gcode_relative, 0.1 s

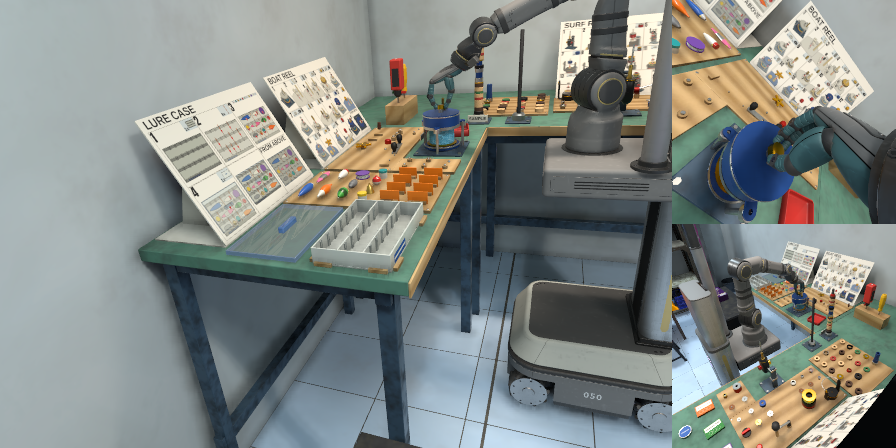R 458 58 933, 4 0 -100, 100 -1 4, 14, tips 13 25 104, 20 51 105, 5 51 106. Base. Camera 167 1428 1223, 40 -82 -42, -91 -39 -11

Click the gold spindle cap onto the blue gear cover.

G91 G1 X0.8 Y0.1 Z0.4 A0.0 B0.0 C0.0 S0.5
